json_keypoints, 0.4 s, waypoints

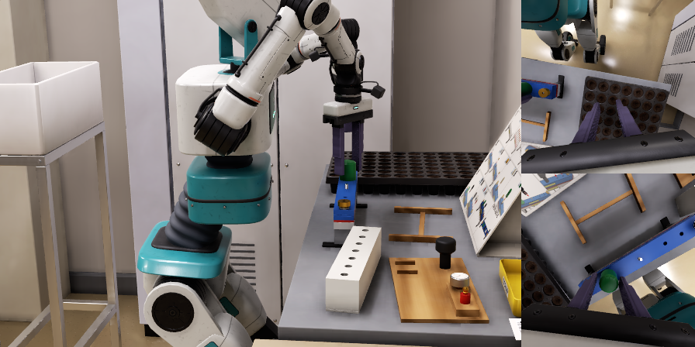R 326 39 119, 0 0 -100, -70 -72 0, 52. L 329 293 172, 0 0 -100, -24 97 0, 38. Base. Camera 252 -1898 615, -7 96 -25, 100 7 -3
{"right": {"points": [326.2, 39.0, 239.2, 351.2, 65.0, 119.3, 301.2, 13.8, 119.1]}, "left": {"points": [328.9, 292.3, 291.7, 322.5, 320.8, 171.8, 336.3, 264.5, 171.7]}, "base": [0.0, 0.0, 0.000]}

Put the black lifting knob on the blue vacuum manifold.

{"right": {"points": [326.1, 38.8, 257.4, 351.1, 64.6, 137.4, 300.7, 13.7, 137.3]}, "left": {"points": [329.2, 292.2, 291.5, 322.8, 320.7, 171.5, 336.6, 264.4, 171.4]}, "base": [0.1, -0.1, 0.000]}
